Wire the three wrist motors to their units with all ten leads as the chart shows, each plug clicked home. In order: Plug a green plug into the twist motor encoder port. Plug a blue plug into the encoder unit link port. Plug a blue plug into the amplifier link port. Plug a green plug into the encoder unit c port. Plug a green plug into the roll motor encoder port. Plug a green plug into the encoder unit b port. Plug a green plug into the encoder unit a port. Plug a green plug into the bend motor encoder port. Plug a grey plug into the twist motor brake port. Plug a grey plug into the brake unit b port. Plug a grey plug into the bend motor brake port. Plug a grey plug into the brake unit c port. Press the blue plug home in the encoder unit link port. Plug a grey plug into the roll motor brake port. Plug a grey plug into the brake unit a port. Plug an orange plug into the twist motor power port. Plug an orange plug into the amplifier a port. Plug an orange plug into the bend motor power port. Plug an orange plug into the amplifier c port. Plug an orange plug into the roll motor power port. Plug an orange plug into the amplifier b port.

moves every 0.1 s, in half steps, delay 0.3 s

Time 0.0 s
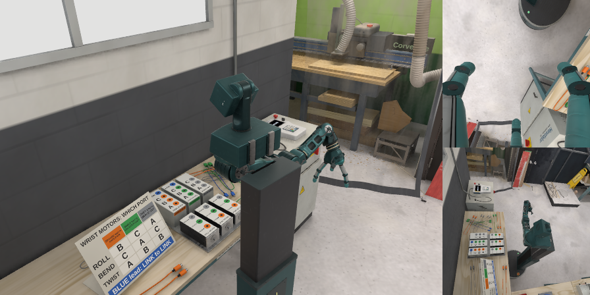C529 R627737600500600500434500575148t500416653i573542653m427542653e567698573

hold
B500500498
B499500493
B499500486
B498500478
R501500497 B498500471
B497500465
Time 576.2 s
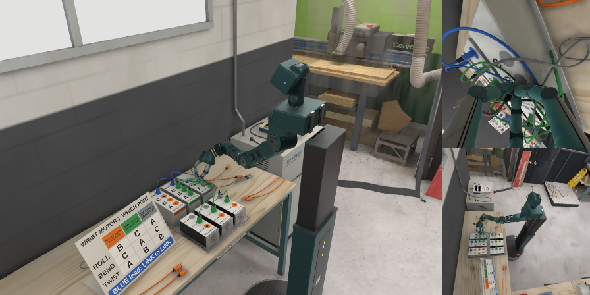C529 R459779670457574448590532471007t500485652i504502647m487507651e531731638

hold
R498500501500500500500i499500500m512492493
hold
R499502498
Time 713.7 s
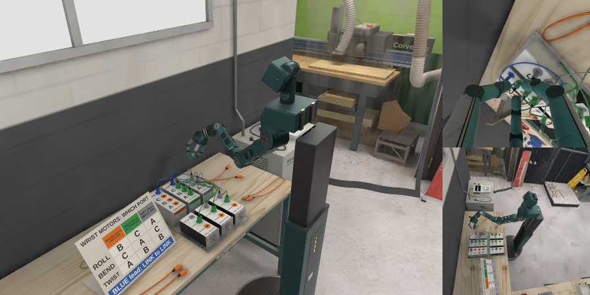C529 R446754688451583471580528446025t500479652i518510653m482510652e521733642

R465500469516488482500
R464500470516488482500
R463502468515488483500t500497500i503501500m497502500
R465506467513488484500t500496500i503502500
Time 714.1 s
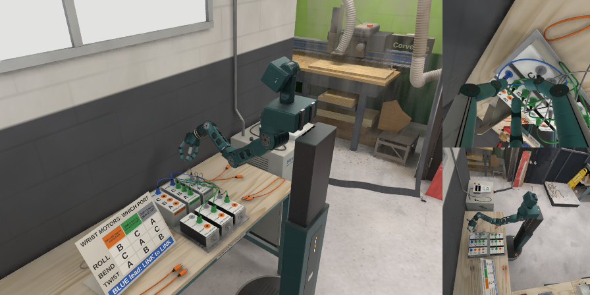C529 R439754681465591477587523457034t500474652i522513653m478513653e514730639

R465512467511488485500m497502500
R465514469511490485500
R464514470512490486500
R464514470512490486500
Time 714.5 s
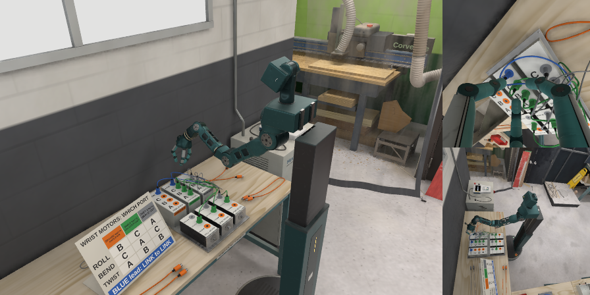C529 R431756675478596484593515467040t500471652i524514653m476514653e506727636

R464516470512490486500
R464516470514490486500
R468516470512490486500
R479508481508494492500
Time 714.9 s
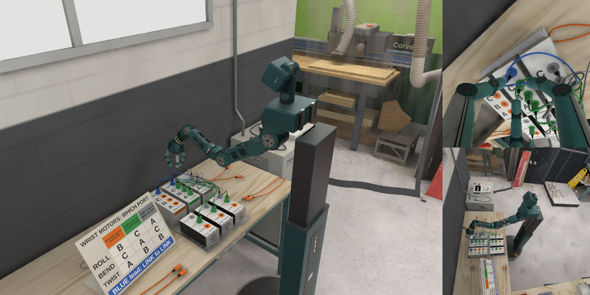C529 R424759668490599491597508475042t500470652i525514653m475515653e498723631

hold
R500500500
hold
hold
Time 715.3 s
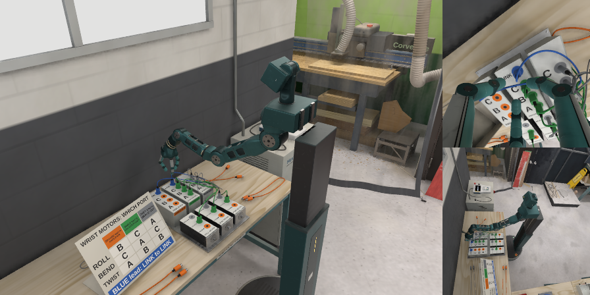C529 R419762663498600498598502481042t500470652i525514653m475515653e492719627

R500504500
R500510500500498500500
R500514500
R501512502500498500500
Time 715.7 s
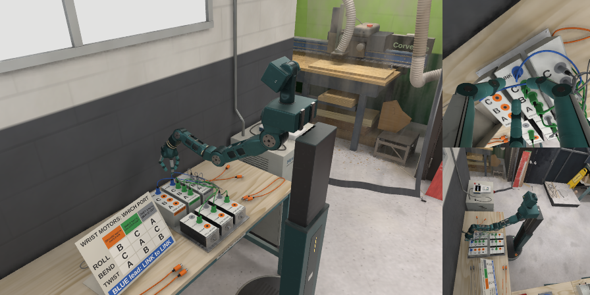C529 R419762664497600498598502481042t500470652i525514653m475515653e492720627

R503512501500498500500
R502512499500496500500
R502512499
R500512500500498500500
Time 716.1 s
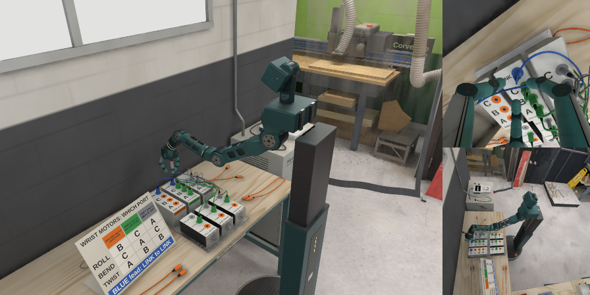C529 R419764664498600498598502482042t500470652i525514653m475515653e492720627

R500512500
R500512500500498500500
R502512499
R502510499500498500500
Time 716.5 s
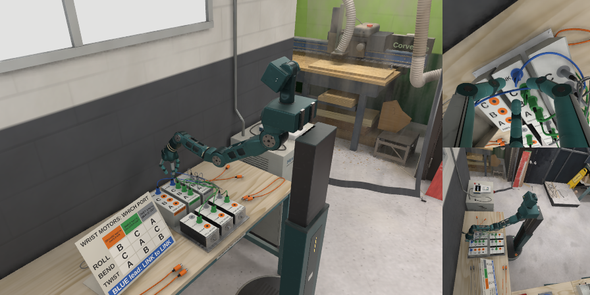C529 R419767664498600498599502484042t500470652i525514653m475515653e493721627

R500510500500496500500
R500512500
R500512500
R500512500498498501500
